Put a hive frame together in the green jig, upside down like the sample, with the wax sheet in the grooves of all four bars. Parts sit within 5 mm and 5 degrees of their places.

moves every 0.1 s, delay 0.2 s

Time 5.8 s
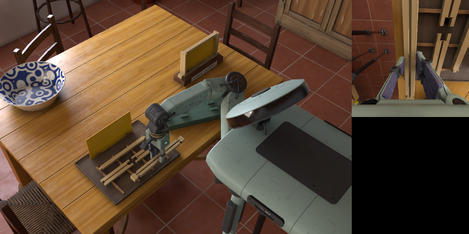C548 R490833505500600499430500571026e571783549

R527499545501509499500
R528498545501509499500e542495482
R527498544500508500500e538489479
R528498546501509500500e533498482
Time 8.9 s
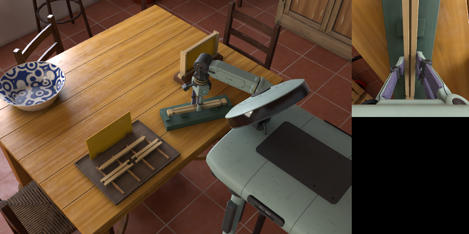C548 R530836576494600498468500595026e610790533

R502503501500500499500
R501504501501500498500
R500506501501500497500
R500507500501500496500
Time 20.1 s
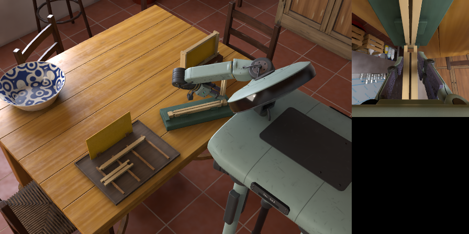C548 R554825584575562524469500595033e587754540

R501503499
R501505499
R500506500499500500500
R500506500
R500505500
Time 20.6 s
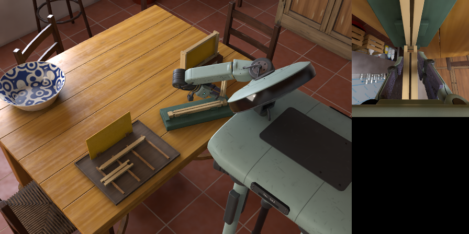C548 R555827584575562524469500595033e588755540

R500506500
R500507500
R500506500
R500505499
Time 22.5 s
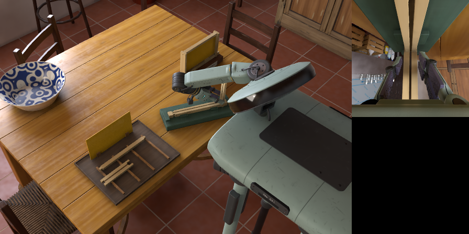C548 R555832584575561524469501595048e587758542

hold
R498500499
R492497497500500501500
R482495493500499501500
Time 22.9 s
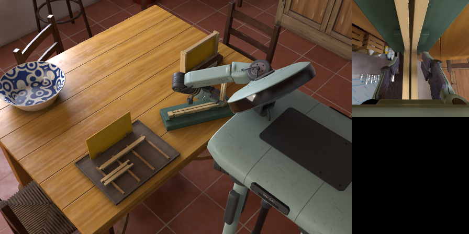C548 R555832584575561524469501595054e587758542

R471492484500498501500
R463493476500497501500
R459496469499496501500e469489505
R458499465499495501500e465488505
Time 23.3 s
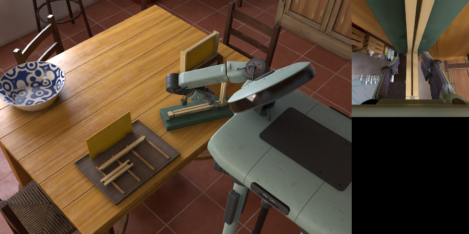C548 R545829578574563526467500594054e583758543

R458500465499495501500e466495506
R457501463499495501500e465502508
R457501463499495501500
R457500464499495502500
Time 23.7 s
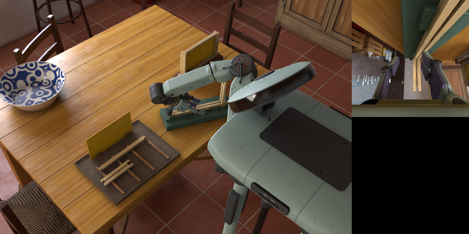C548 R525829561570564531459501591054e565755546

R459501464499495501500e459499501
R458501463499494501500e455498498
R458500464499495501500e454500496
R457500464499495502500e453502494
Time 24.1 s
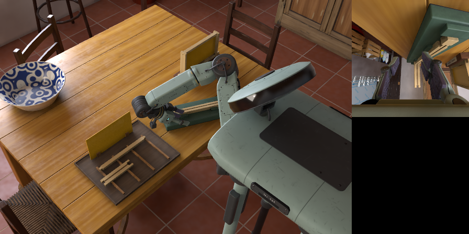C548 R507829545566565537451501587054e547755546

R458501465499495502500e455502492
R459501465499495502500e455503489
R458501463499495502500e454503485
R458501463499494501500e454503482
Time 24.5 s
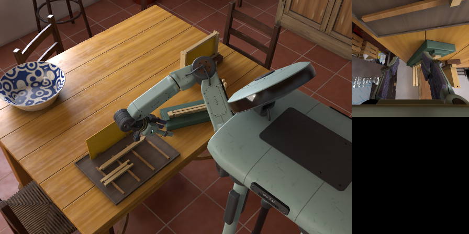C548 R491829531562567541445500584054e532756543

R458501464499494501500e455503479
R457501464499494502500e457502476
R457500464499495502500e459502473
R459500465499495502500e461503471
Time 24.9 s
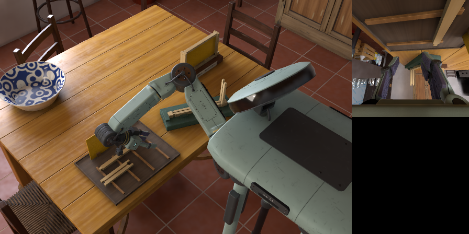C548 R473829514558568545438501579054e511757535

R460501465499494502500e464503470
R462503467499494502500e466505469
R468506473499496501500e473507474
R478509482499497501500e481507481
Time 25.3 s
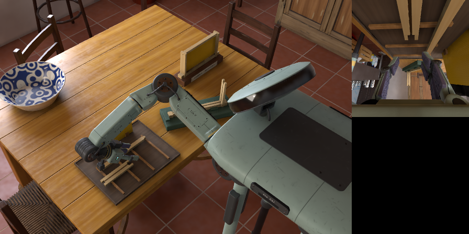C548 R456829498552570549432500573054e494758522

R489509491e490503489
R496507497e496499494
hold
hold
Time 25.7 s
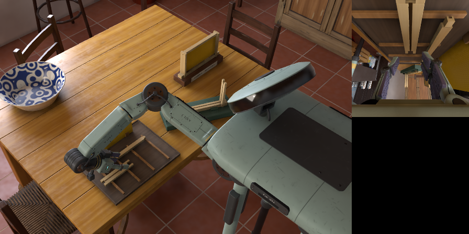C548 R448833491550571550430500571054e485761512

hold
hold
hold
R500507501
R500515501
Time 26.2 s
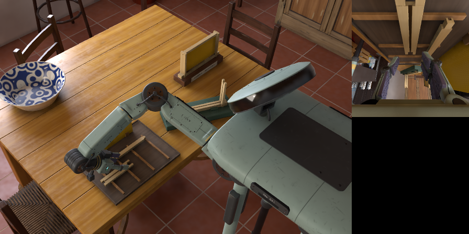C548 R448833491550571550430500571054e485760512

R500519500
R500518500
R500511500
R500505500
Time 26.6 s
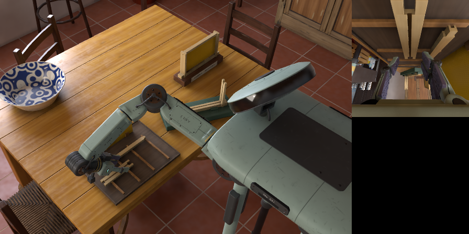C548 R448839491550571550430500571054e484763512

hold
hold
hold
R500500500500500500460
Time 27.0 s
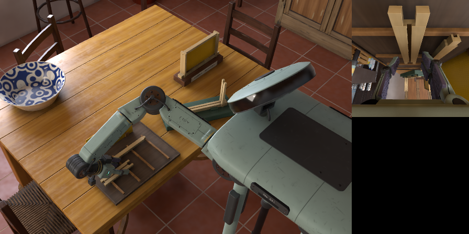C548 R448842491550571550430500571054e483765512

R500500500500500500460
R500500500500500500460
R500500500500500500460
R500500500500500500460
hold
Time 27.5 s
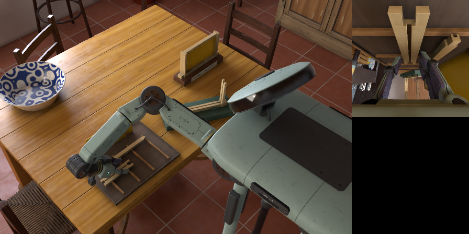C548 R448842491550571550430500571040e483765512

hold
hold
R501496500
R501490500
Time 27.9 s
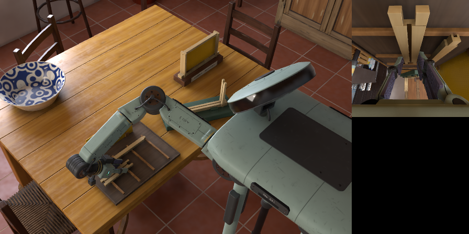C548 R448842491550571550430500571033e483765512

R502483503499500502500
R506477508498501504500
R512478514496502507500
R518485522494504511500
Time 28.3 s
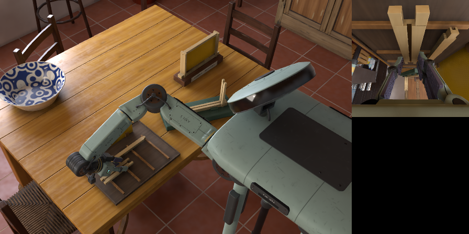C548 R448838491549572549429500571033e485762513

R522491527492504513500
R523492528491504514500e557491540
R524492529490505515500e563501542
R524492530491505515500e565512540
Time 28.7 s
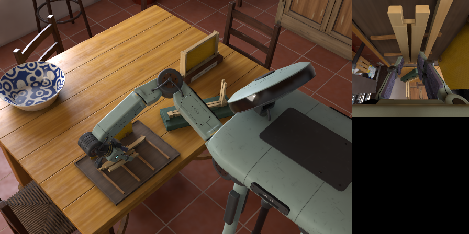C548 R455831500539582541433496574033e501753525

R523492530491504515500e567517534
R523493530491504515500e570515526
R524494530491505515500
R524494530491505515500
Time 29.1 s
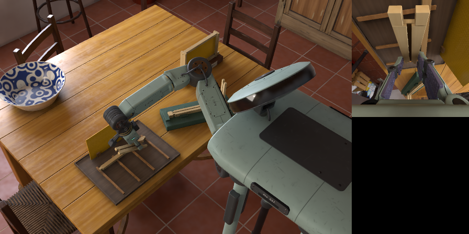C548 R465827513521594526439492579033e529756543

R524494529491504515500
R523495529492504515500
R524496530491504515500
R524496530491504515500
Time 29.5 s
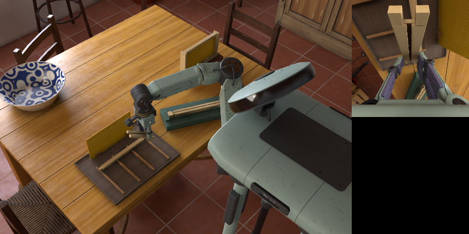C548 R475824526500599511446490584033e560763549

R524497530491504515500
R524497530491504515500
R523497529491504515500
R523498530491505516500
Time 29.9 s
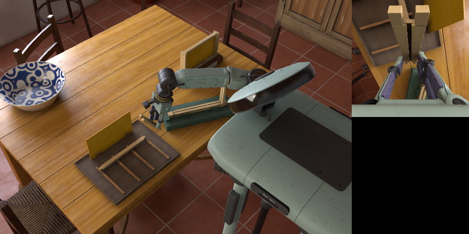C548 R485822540477597498454491588033e588777547

R523499530491505515500
R523499530491504515500
R523499529492504515500
R522499527492504514500
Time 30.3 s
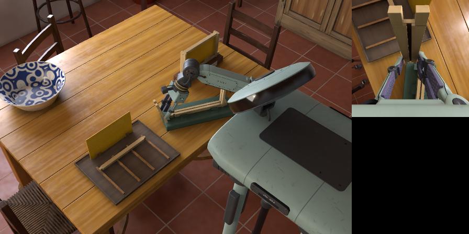C548 R496821554453587486463495593033e608798536

R519501524493504512500
R514505519495503509500
R510508513497502506500
R504508505
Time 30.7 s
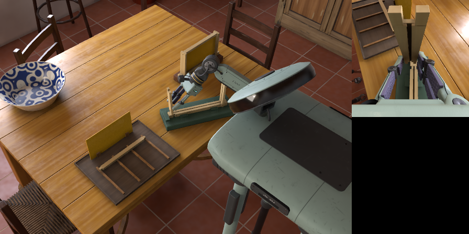C548 R504821565437575480468499595033e613808531

R501506501499500501500
R500502500500500500500
hold
hold
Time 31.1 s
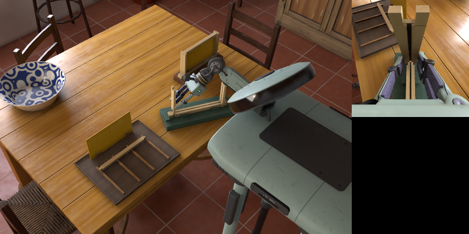C548 R506824568432570478469500595033e614813529

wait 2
R500501500
R500503501499500499500
R500504501
R500505500
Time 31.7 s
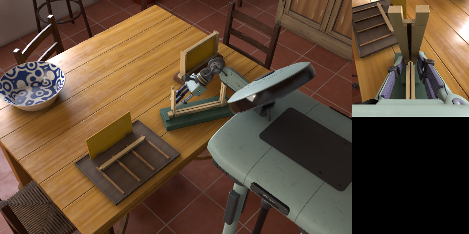C548 R506824568433571478469500595033e614813529

R500505500
R500505500
R500506500
R500507500
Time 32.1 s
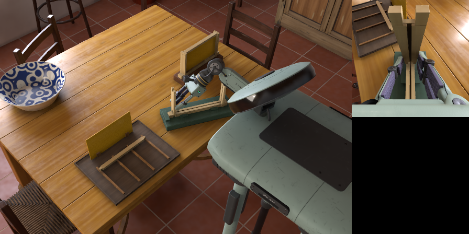C548 R506826568433571478469501595033e614814529

R500505500
R500504500
R500505500
R500506500
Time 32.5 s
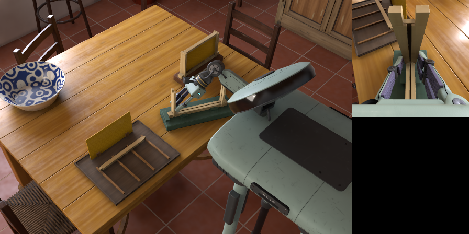C548 R506829568433571478469501595033e614815528

R500504500
R500502500
hold
hold
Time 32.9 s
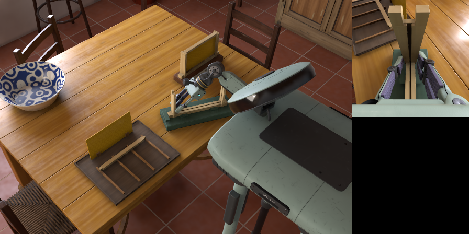C548 R506830568433571478470501595033e614816528

R500500500500500500500
hold
hold
hold
R500500500500500500518
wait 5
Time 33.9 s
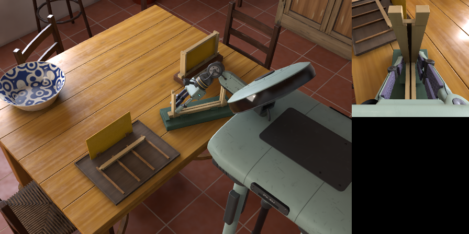C548 R506830568433571478470501595035e614816528

hold
hold
R502499501
R508497503
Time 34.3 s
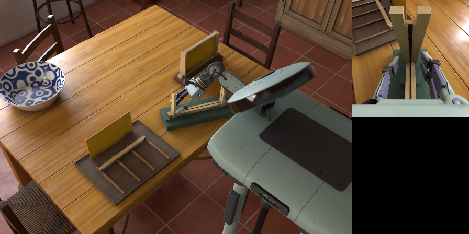C548 R506830568433571478470501595051e614816528

R513491505500500499500
R515480507501499498500
R511467509502498497500
R501457510502497496500
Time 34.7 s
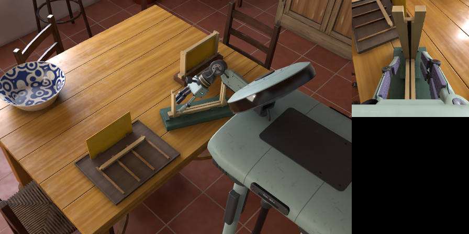C548 R510828570433571478470501595051e615815527

R491451508502496495500
R486448508503496494500
R483448506504496493500
R478451503505495492500
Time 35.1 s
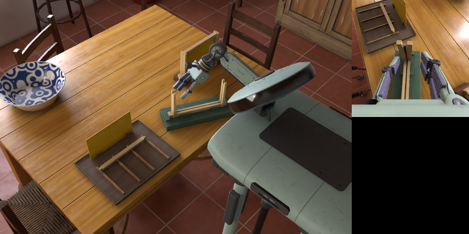C548 R510808574439576477465500594051e611801534

R471453498505494491500
R464462493505493490500
R458469488506493490500
R455478483506493489500
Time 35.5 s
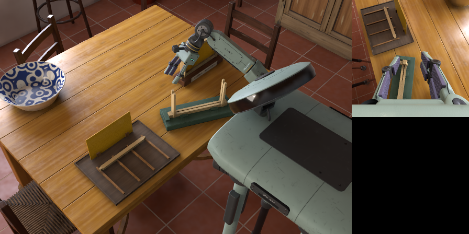C548 R499787574451585479457498590051e598780542

R453486479506493489500
R450493476507493490500
R451498476506493490500
R451500475506493490500
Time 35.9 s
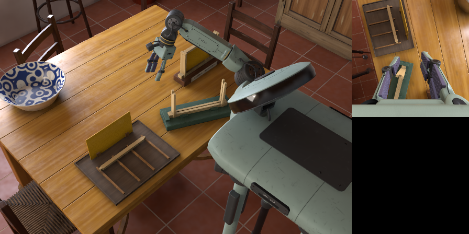C548 R477778564470594483446498584051e571761547

R451501475506493490500
R452503474506493490500
R453506472506493491500
R455511471506494492500
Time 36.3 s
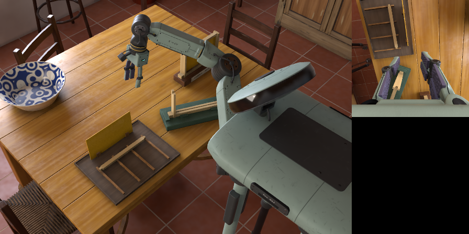C548 R458779554485598488438500578051e552755546

R458518470505495492500
R465527469504496493500
R475535469503496495500
R486541472
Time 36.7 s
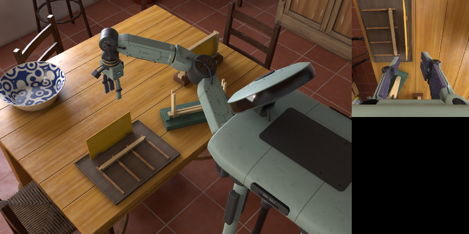C548 R439785541499600495431503573051e528752540

R494543476
R498540482e503512507
R500530489
R500518494
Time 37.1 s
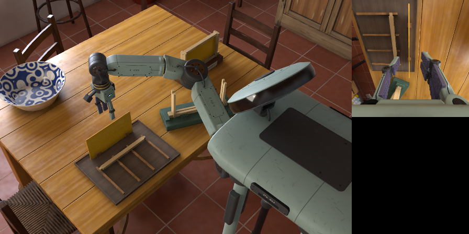C548 R434802529502600498429503571051e521757540

R500509498
hold
hold
hold
